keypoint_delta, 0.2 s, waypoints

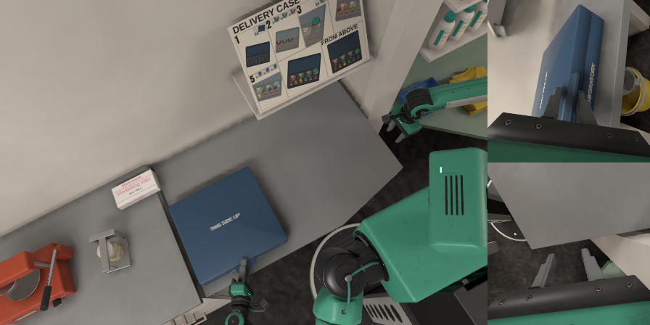R 404 1260 596, -13 99 -6, -43 0 90, 45. L -174 1295 127, 6 34 94, 17 92 -34, 26. Base. Camera 1365, -13 92 37, 99 14 0

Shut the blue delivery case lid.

R500500500 L500500500500501501500501501 B500500500
